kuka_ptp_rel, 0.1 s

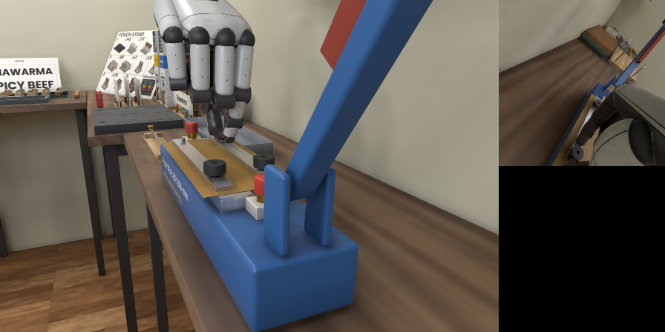R joints -12 6 89 -72 110 63, 572 -26 102, 0 0 -100, 9 -100 0, 11, tips 22 43 177, 22 90 178, 9 62 105, -14 57 94, -31 56 84. Torso joints 203. Base. Camera 411 -507 205, 37 88 -31, 92 -39 0

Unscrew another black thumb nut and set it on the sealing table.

GRIP(4.0)
SET_thumb({thumb_x 0.4, thumb_y 1.2, thumb_z -0.1})
SET_index({index_x 0.5, index_y -1.8, index_z 0.0})
